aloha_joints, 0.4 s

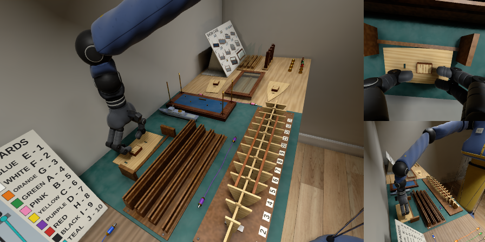R joints 77 4 -109 37 -67 7 47, 973 -52 51, 0 0 -100, 17 99 0, 48, tips 0 -36 159, 15 35 160, -15 34 160. Torso joints 871. Base. Camera 571 337 509, 34 -73 -59, -93 -34 -12
[1.336, 0.062, -1.906, 0.651, -1.167, 0.122, 0.827, 0.31, 0.000, -0.036, 0.159, 0.015, 0.035, 0.160, -0.015, 0.034, 0.160, 0.871, 0.000, 0.000, 0.000]

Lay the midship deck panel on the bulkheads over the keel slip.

[1.297, 0.023, -1.926, 0.560, -1.141, 0.143, 0.790, 0.31, 0.000, -0.036, 0.159, 0.015, 0.035, 0.160, -0.015, 0.035, 0.160, 0.865, 0.000, 0.000, 0.000]
